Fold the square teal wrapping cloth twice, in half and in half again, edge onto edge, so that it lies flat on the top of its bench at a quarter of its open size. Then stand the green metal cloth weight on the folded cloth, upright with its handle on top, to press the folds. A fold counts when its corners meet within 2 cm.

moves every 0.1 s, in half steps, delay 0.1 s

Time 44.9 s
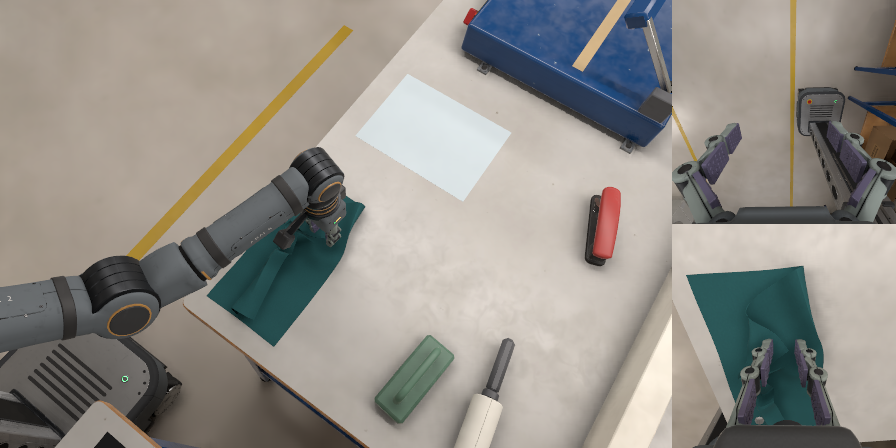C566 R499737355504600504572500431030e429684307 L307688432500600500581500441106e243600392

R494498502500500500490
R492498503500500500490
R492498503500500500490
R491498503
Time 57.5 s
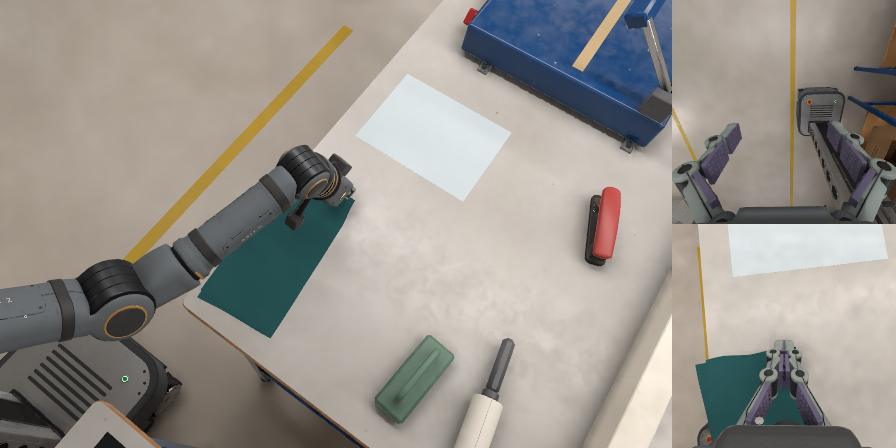C566 R509735375532588534571501430000e426688307 L307688432500600500581500441106e243600392

R491514505
R494506500
R494500500
R493488498
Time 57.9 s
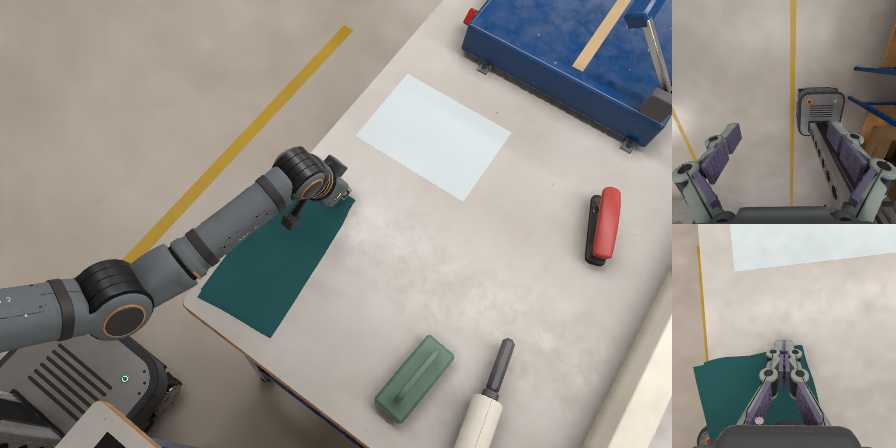C566 R508738377533588534571500430000e424689308 L307688432500600500581500441106e243600392

R495476498
R493460492
R489448487
R489460487
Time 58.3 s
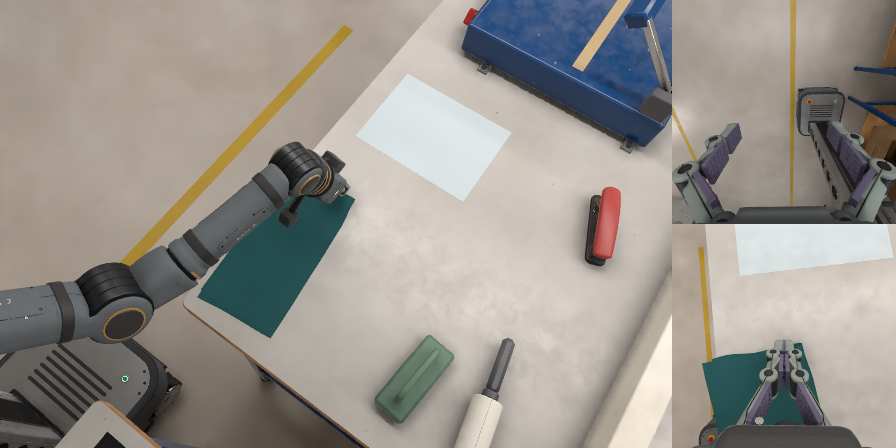C566 R506732376533588534571500430000e424690306 L307688432500600500581500441106e243600392

hold
hold
R500498500
hold
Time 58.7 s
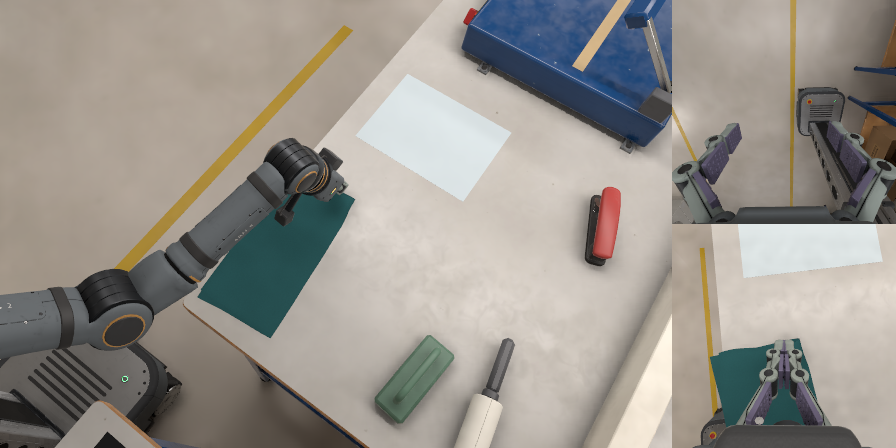C566 R506729375533588534571500430000e425690305 L307688432500600500581500441106e243600392

R497496497500502500510
R489496487500514500500
R482498474500530500519
R477500466500540500500
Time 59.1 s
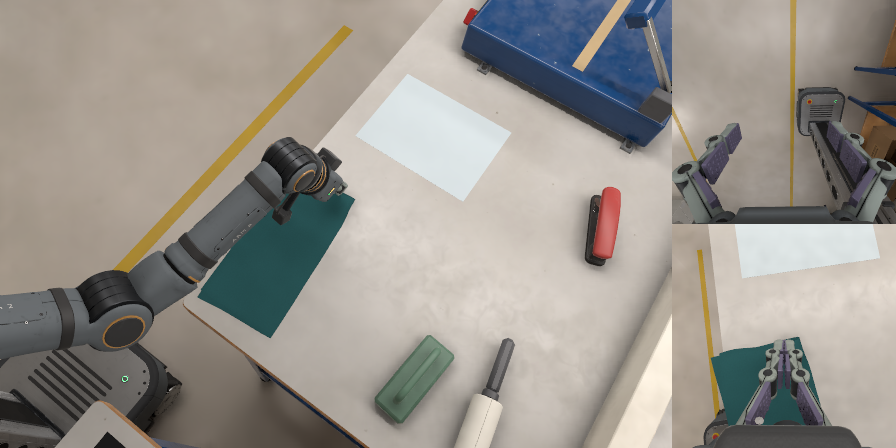C566 R505729374534588532568500426004e424691304 L307688432500600500581500441106e243600392

R475500466500542500520
R475500466500542500500
R475502466500542500513
R477502466500542500500
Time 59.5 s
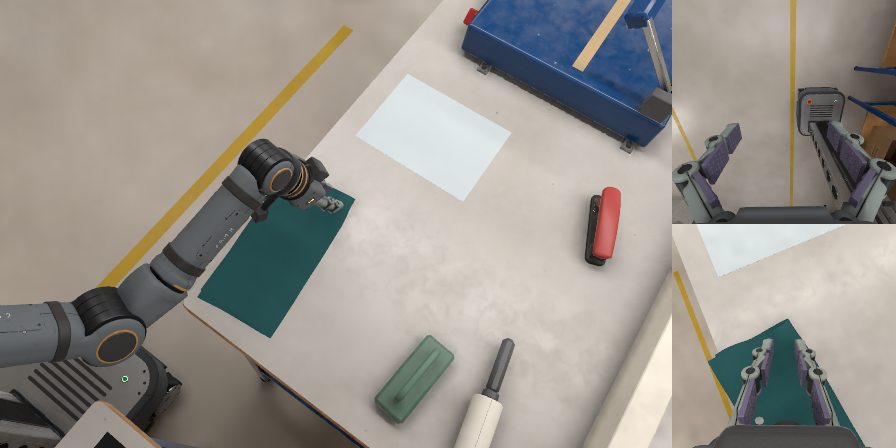C566 R500729368542588522545500411030e421697300 L307688432500600500581500441106e243600392

R477500466500542500513
R477500466500542500500
R475500466500542500514
R475500466498542501500
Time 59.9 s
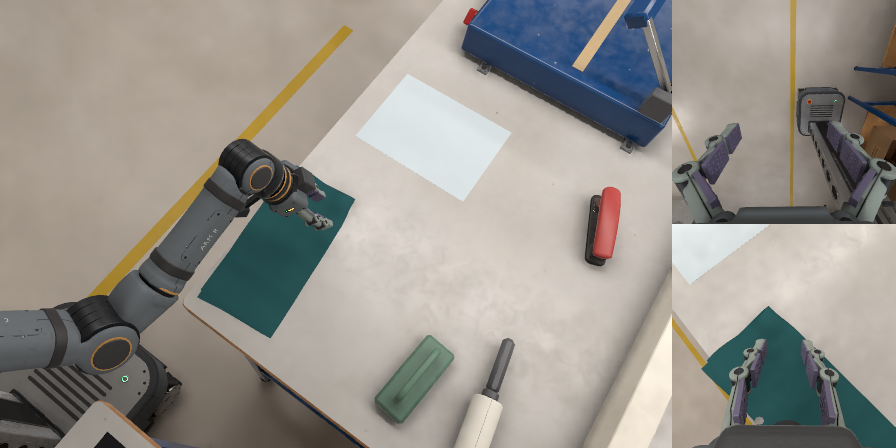C566 R496730362546588510520501402048e417700298 L307688432500600500581500441106e243600392

R475500465498542501514
R475500465498542501500
R475500465500542500508
R475500466501542502500
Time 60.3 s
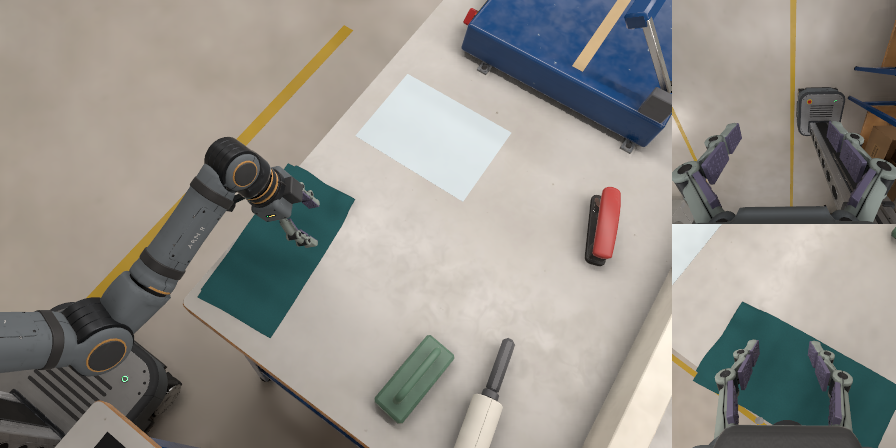C566 R492730356547588497493500400067e414703298 L307688432500600500581500441106e243600392

R475502466501542502500
R475502466498542501500
R475502465498542501500
R473502465498542501500
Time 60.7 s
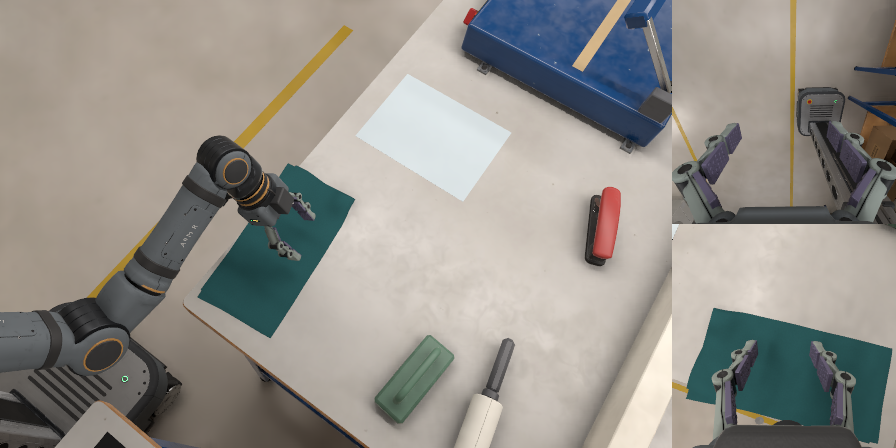C566 R487730350545588485466501406070e412704299 L307688432500600500581500441106e243600392

R473504467500542500500
R474508469500540500500
R476514468500538500500
R480528473501524502500
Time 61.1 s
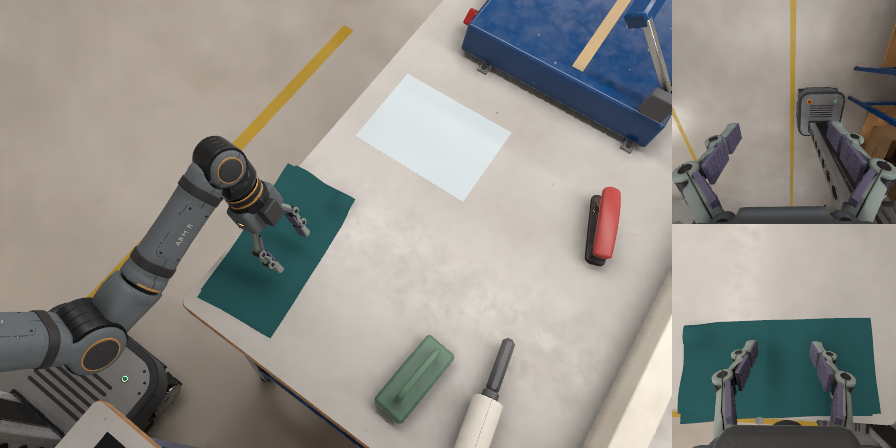C566 R482732344539588474443501418070e411705299 L307688432500600500581500441106e243600392

R486536478
R493528486498502501500
hold
R497500499500500500500
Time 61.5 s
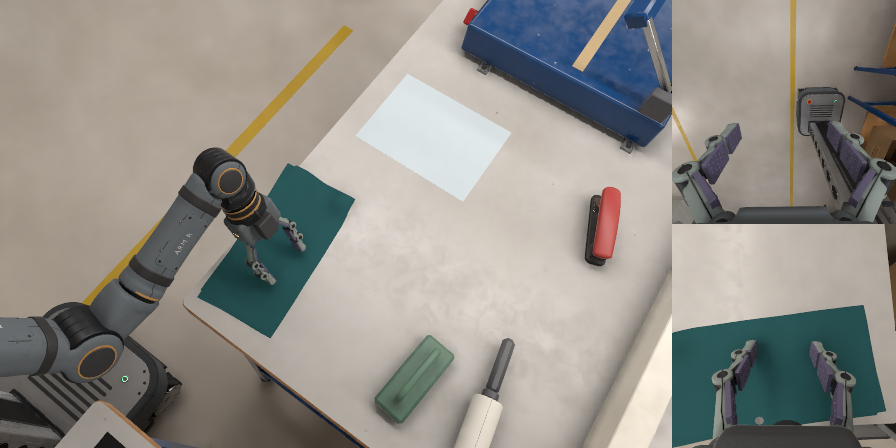C566 R480737340537588470436500423070e409707296 L307688432500600500581500441106e243600392

hold
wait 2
R499502498
R499506498
R499510498
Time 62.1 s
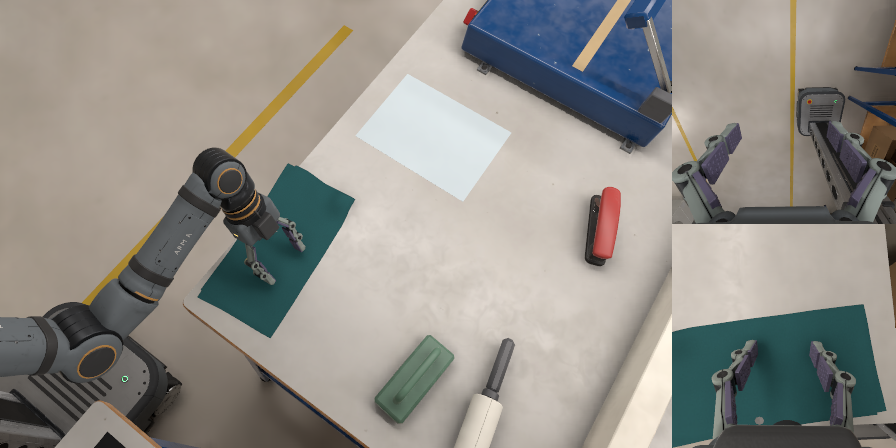C566 R480737341537588470437500423070e409707296 L307688432500600500581500441106e243600392

R499510498
R499510498
R499512498
R499498498
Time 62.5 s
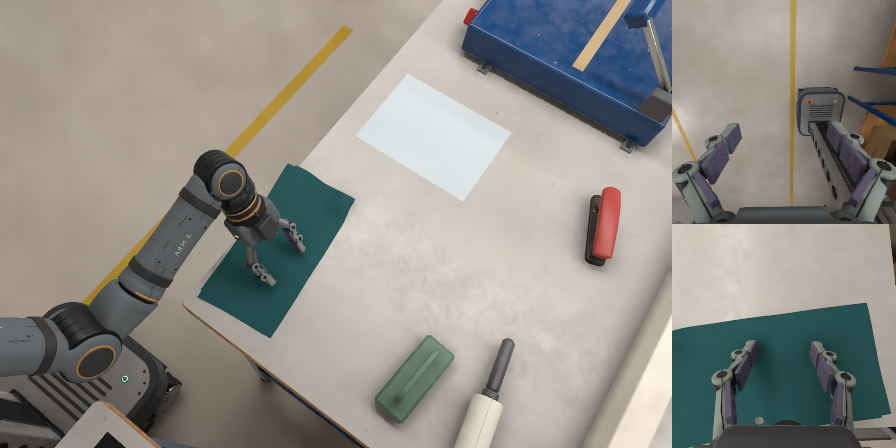C566 R480739341537588470436501423070e409707296 L307688432500600500581500441106e243600392

hold
hold
hold
hold
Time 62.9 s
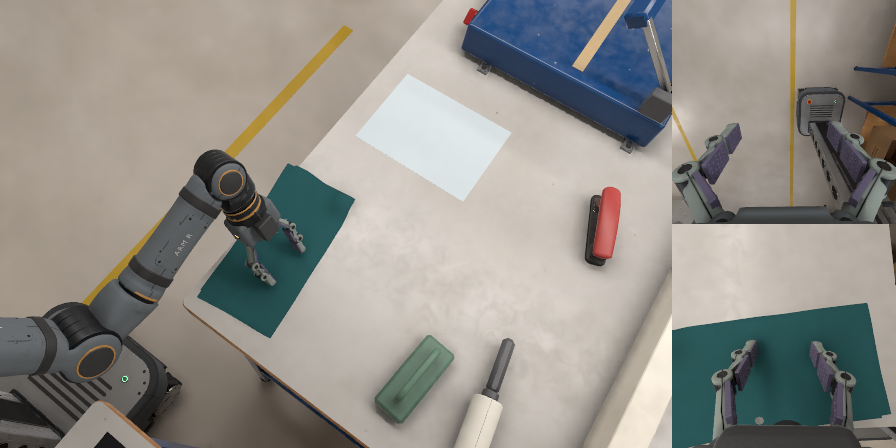C566 R480739341537588470437500423070e409707296 L307689432500600500581500441106e243600392

hold
hold
R499500498498502501500
R497502497499504503500
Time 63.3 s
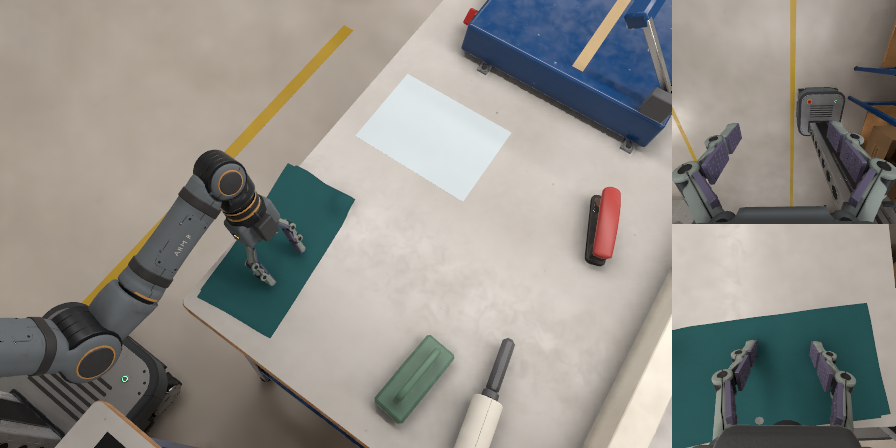C566 R480739341537588470437500423070e409707296 L307688432500600500581500441106e243600392

R485502501501506502500
R475500502500508500500
R470502506500508500500
R473502508500508500500
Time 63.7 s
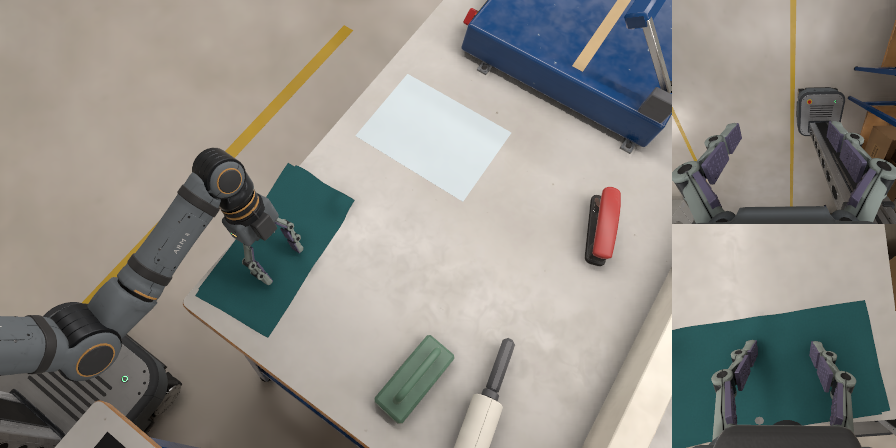C566 R478739341535588469434500425070e408707297 L307688432500600500581500441106e243600392

R477502508
R479502507499504503500
R481502507
R484502508
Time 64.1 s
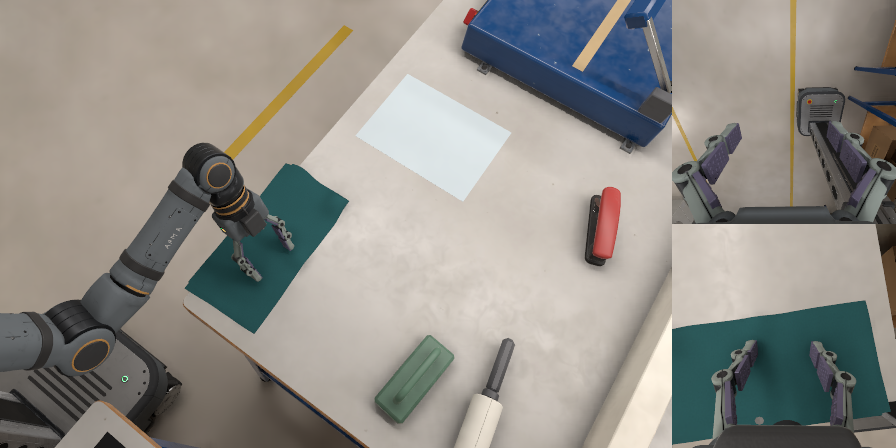C566 R474739343534588468431500428070e405709299 L307688432500600500581500441106e243600392

R486502507
R488502508500498500500
R494502506500494500500
R499502504501488502500
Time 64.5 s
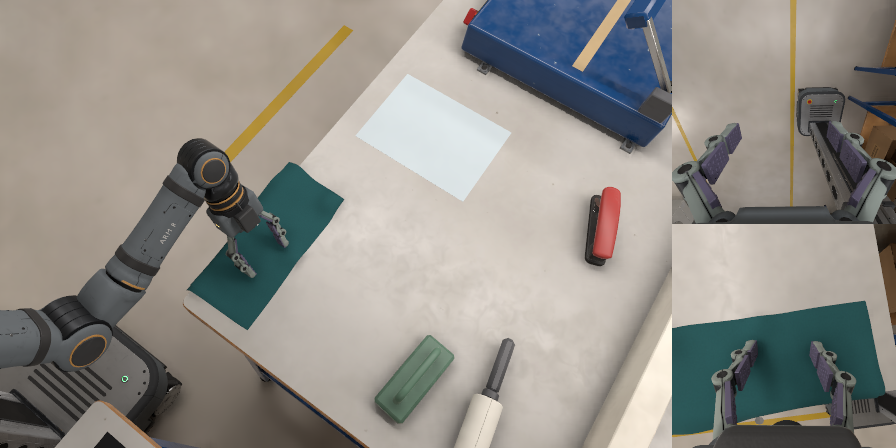C566 R471739344534588468431500428070e403709301 L307688432500600500581500441106e243600392

R508502504501482502500
R516502503501478502500
R523502505500472500500
R529502504500468500500
